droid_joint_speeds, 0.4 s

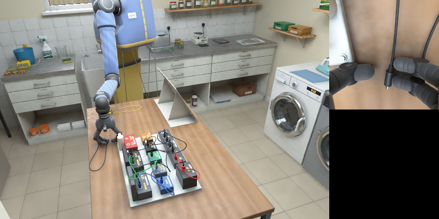R joints 23 13 34 79 -13 -104 99, 736 -670 8, 0 0 -100, -54 -84 0, 26, tips 0 -26 159, 15 23 160, -15 24 160. Torso joints 946. Base. Camera 1839 -1128 871, -68 55 -50, 64 77 -3

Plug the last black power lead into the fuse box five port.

[0.01, -0.01, 0.02, 0.00, -0.10, -0.02, -0.17, 0.83, 0.000, 0.005, -0.001, 0.000, 0.000, 0.000, 0.000, 0.000, -0.003, 0.001, 0.000, 0.000, 0.000]
